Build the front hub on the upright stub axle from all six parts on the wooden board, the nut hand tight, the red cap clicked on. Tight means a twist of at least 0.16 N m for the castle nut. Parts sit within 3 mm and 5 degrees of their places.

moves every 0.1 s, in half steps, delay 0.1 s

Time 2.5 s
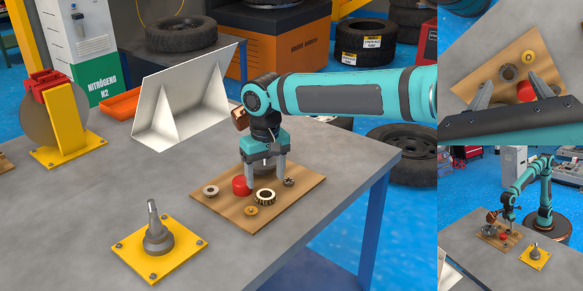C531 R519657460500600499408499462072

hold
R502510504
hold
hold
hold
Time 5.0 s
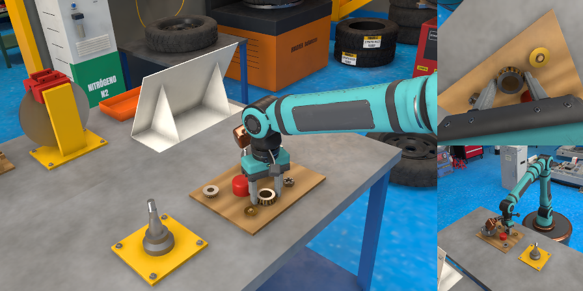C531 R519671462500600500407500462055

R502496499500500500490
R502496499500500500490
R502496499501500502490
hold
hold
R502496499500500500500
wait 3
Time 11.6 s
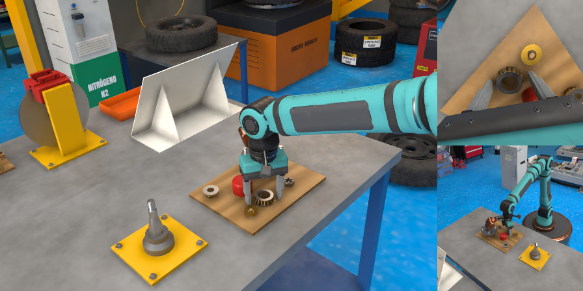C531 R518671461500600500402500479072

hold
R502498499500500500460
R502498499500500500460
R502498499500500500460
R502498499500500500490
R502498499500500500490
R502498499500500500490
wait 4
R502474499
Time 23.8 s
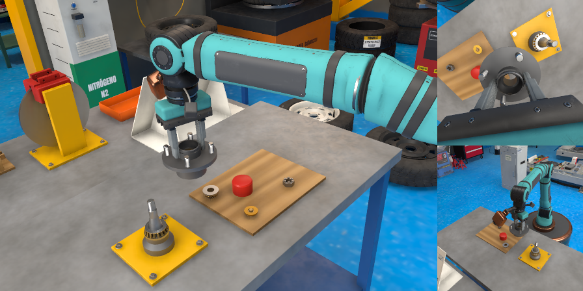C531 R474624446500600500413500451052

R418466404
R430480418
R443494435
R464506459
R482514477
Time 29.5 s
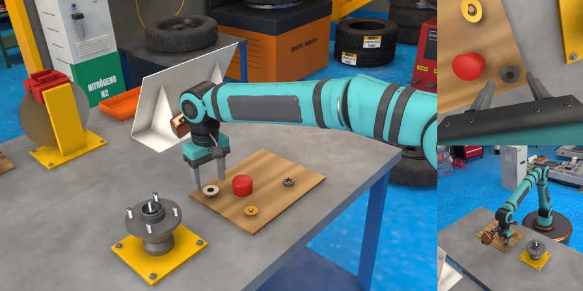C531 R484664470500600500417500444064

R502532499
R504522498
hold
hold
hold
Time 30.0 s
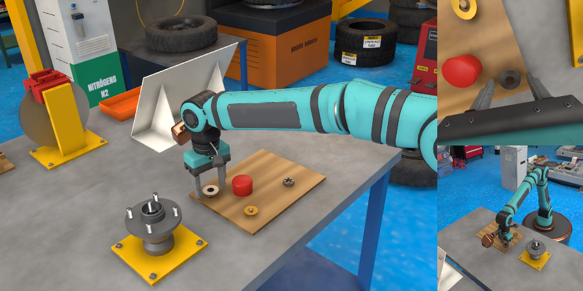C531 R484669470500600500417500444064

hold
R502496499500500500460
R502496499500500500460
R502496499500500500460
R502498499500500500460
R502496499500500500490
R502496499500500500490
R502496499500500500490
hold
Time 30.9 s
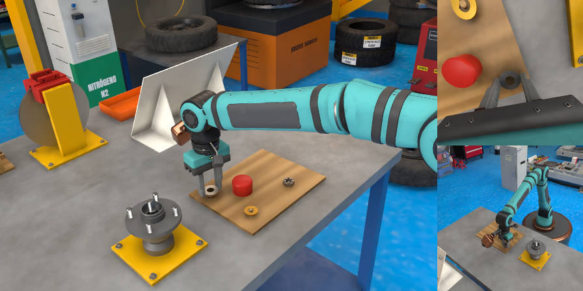C531 R484669470500600500417500444041

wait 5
R504496500
hold
hold
hold
R501476497
R499454492
R488426477
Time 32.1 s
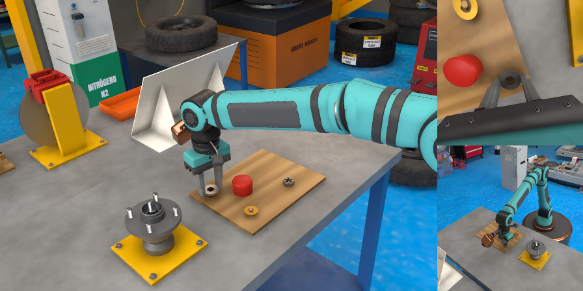C531 R484668470500600500417500444041

R476406458
R458394435
R445390417
R437396405
R434404397
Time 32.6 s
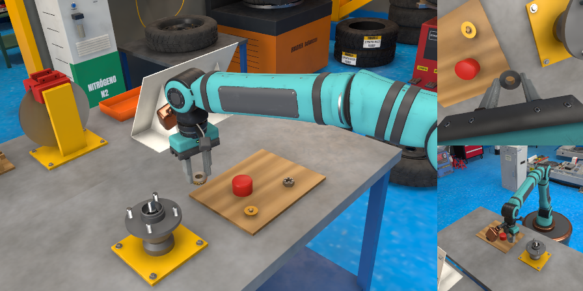C531 R477650460500600500417500444041

R432414392
R431424388
R430436386
R431450388
R441466403
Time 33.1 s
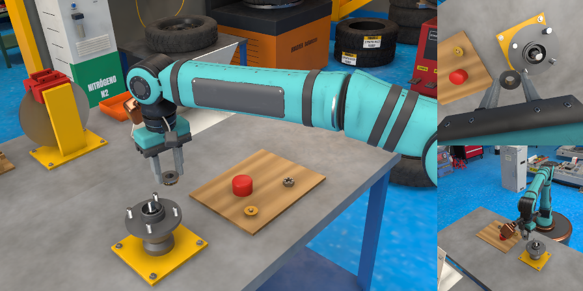C531 R463634438500600500417501444041

R453484422
R471502449
R487514473
R495514489
R500508496
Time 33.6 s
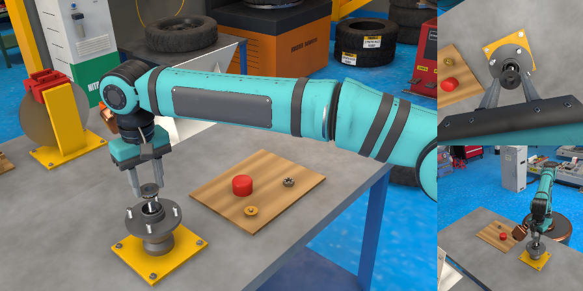C531 R455633426500600500417500444041

hold
hold
hold
R504512500
R506528500
R506538500
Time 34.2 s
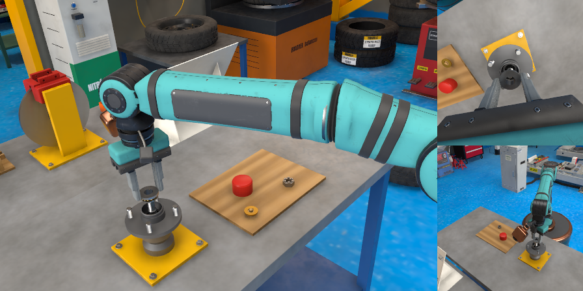C531 R455635426500600500417500444041

R506540498
R504534498
R504528498
R502516499
hold
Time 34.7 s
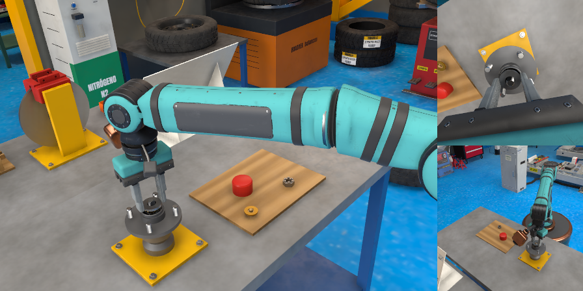C531 R455642425500600500417500444041

hold
hold
hold
R504498498501500502514
R504498500501500502513
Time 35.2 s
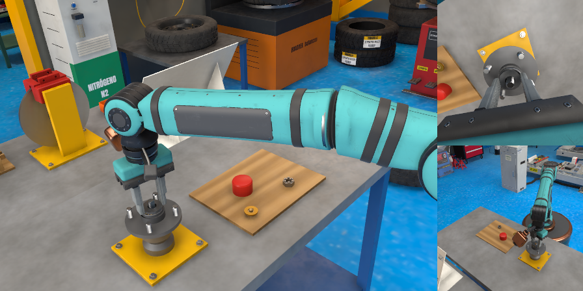C531 R455644426500600500417500444043

hold
hold
R502496499
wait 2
R504476500500500500503
R507456501500502500500
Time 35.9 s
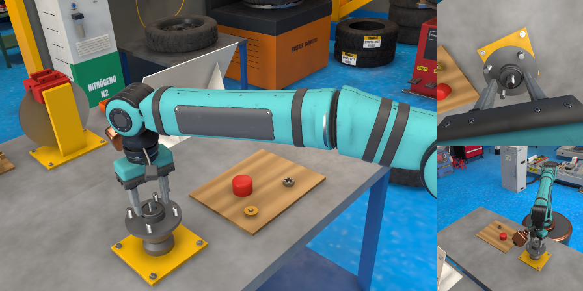C531 R455644426500600500417500444054

R521442509500506500495
R542444518500508500500
R573460531500514500500
R602482543500520500500
R625506553500526500500
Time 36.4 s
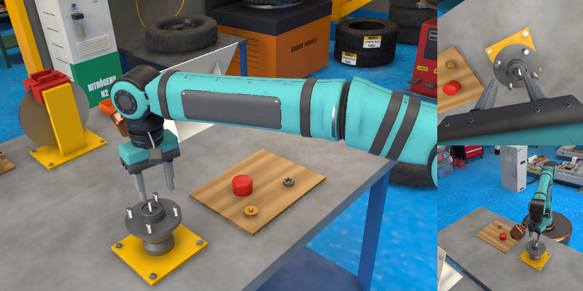C531 R460636428500600500415500447052

R635526557500528500500
R641544559500530500500
R641556559500532500500
R636568559500532500500
R628578556500530500500
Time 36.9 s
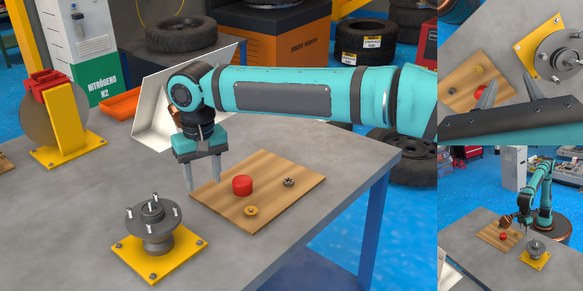C531 R485641439499600500407499464052

R612586547502526499500
R595588537501522497500
R565578523501516497500
R539562512
R519538503
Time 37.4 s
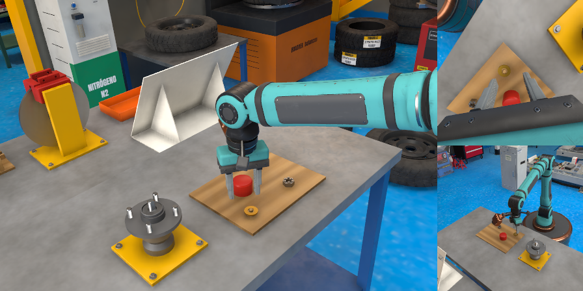C531 R506658449499600499402499482052

hold
hold
R502500499
hold
hold
hold
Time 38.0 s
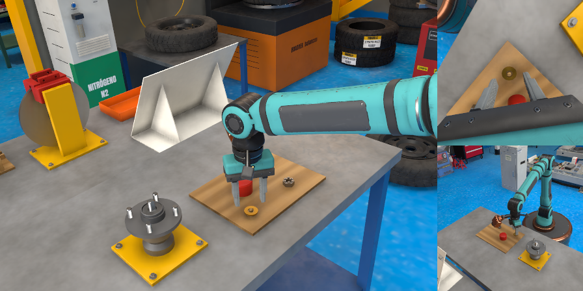C531 R508663449500600500401500483052

R503514497
R505530496
R505538496
R506534498
R504522498
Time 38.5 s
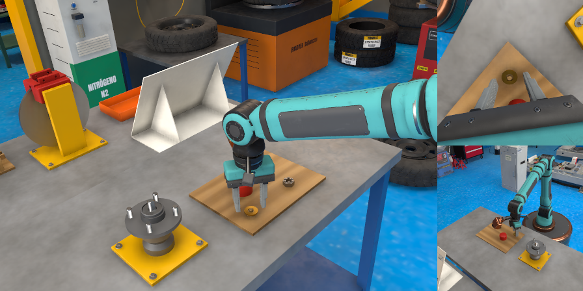C531 R509667449500600500401500483052

hold
hold
hold
hold
R504498498501500502460
R504498498501500502460
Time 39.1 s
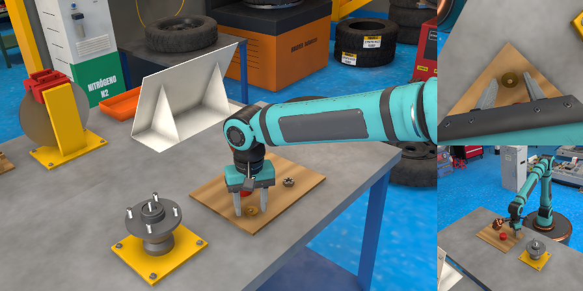C531 R509670449500600500401500483052

R504496498500500500460
R502496499500500500490
R500498500500500500490
R502498499500500500490
hold
hold
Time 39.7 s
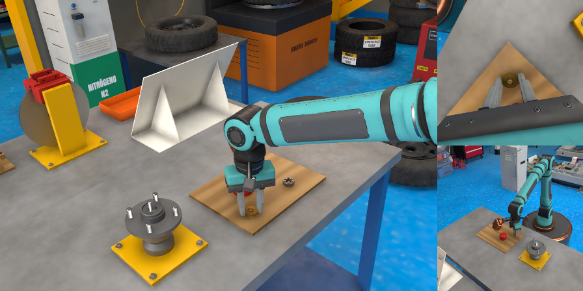C531 R509670449500600500401500483033

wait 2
R502478499500502500500
R499458498500506500500
R484430492500514500500
R463414483500524500500
R434404471500536500500
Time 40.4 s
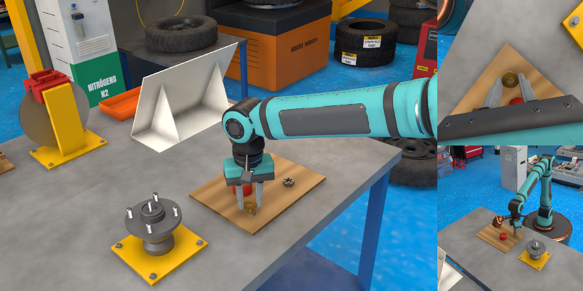C531 R508663448500600500401500488033

R413404460500544500500
R394410452500552500500
R384418448498556501500
R377426446498558501500
R375434447498560501500
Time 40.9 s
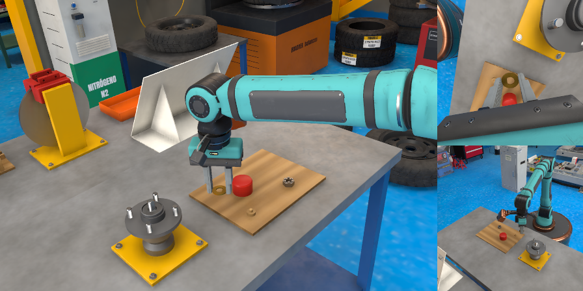C531 R489646440500600500402500520033

R374440445499558503500
R375448443501554502500
R386456447498546501500
R399468453498538501500
R426482465498526501500
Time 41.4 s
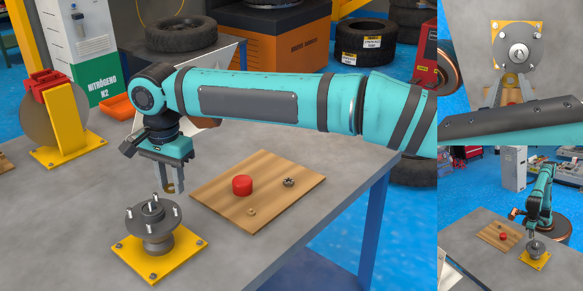C531 R464635429500600500416500555033

R449494475498518501500
R471508486
R486516493501506502500
R495518498
hold
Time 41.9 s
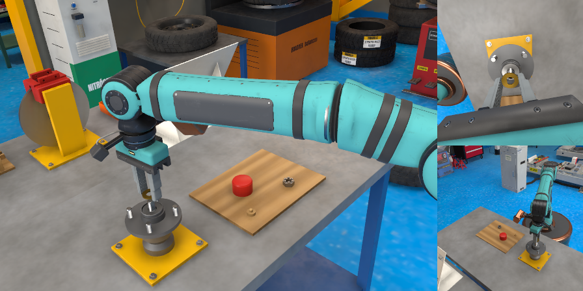C531 R455636425500600500423500563033

hold
hold
hold
R504502498500504500500
R502506499500510500500
R502508499
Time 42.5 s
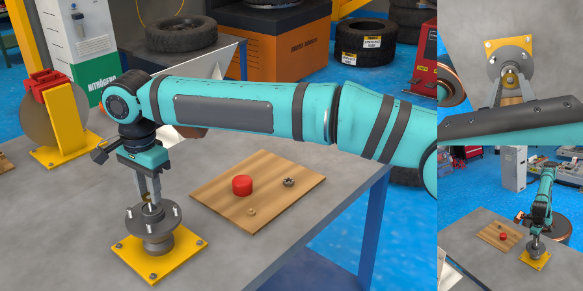C531 R455637425500600500424500564033

R503510501
R503510501
R503510501
R502506499
hold
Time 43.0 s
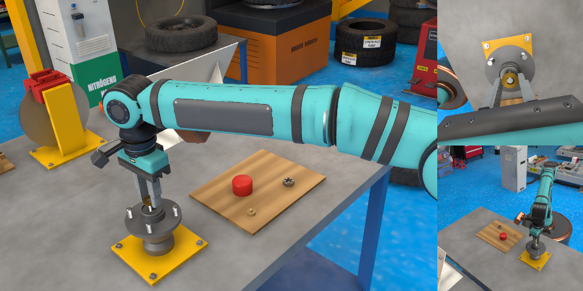C531 R455640425500600500426500567033

hold
hold
R502504499
R502512499
R502518499
R502518499
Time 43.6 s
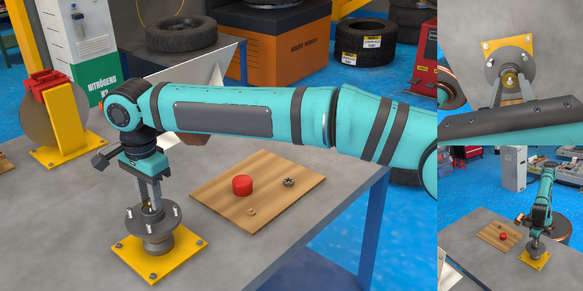C531 R455642425500600500426500567033

hold
hold
hold
hold
R504498498500500500515
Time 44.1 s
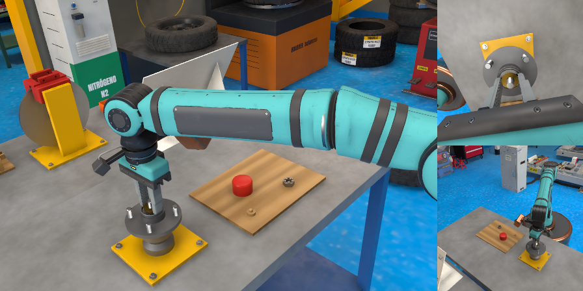C531 R455644425500600500426500567033

R504498498500500500513
hold
hold
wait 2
R503480501500498500500
R506464504500496500500
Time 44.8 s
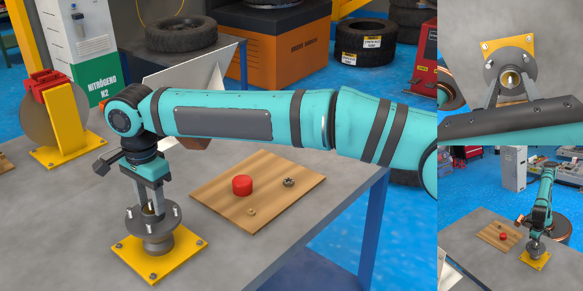C531 R455644425500600500426500567046

R522456511500488500500
R541460522500478500500
R570470539500464500500
R594478555501448502500
R614490568501434502500
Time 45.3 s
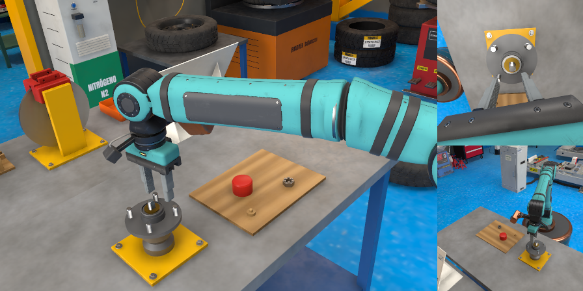C531 R461638429500600500417500556046

R625500574500422500500
R629510577500412500500
R629518579500404500500
R629524579502400499500
R632528580503398501500
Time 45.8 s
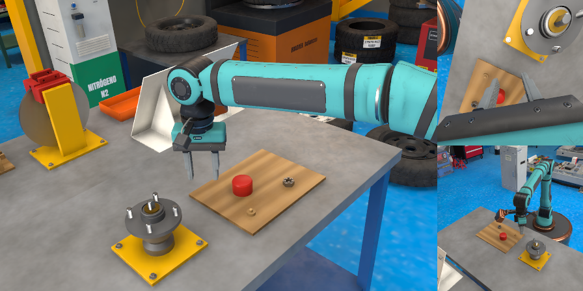C531 R485639445500600499400500502046

R632532580503396501500
R633532582503396501500
R631536583502398499500
R631538583502402499500
R626546581502408499500
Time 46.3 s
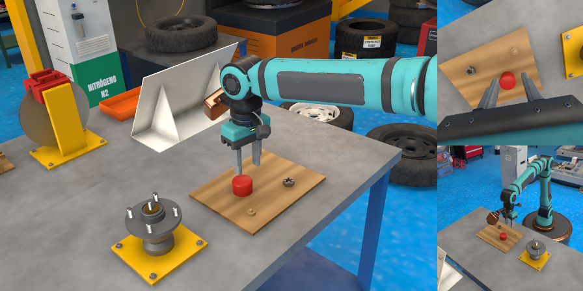C531 R511646461500600500423499436046

R622552578500416500500
R607556567500430500500
R590558556500442500500
R562554535502460499500
R536548520502474499500
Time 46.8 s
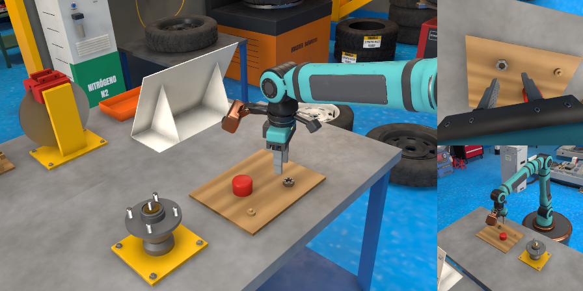C531 R532657475499600499465499406046

R516532507
R507516501
R504504500500498500500
R502498499
hold
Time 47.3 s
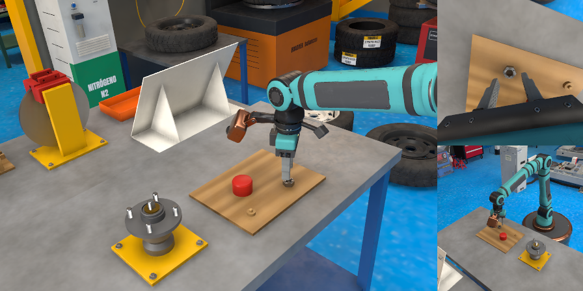C531 R535663477500600500473500404046

hold
hold
hold
R499498498
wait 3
R504508498500488500500
R507518497500476500500
R507528497500472500500
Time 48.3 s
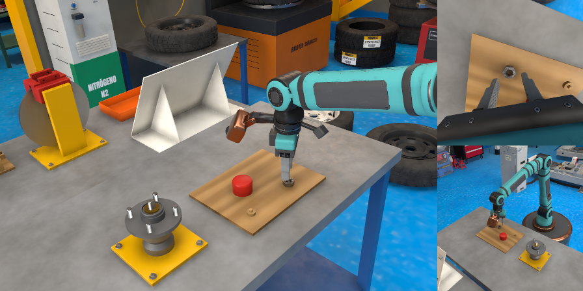C531 R535663477500600500474500403046

R506534498500476500500
R504534498500484500500
R502530499
hold
R501508497
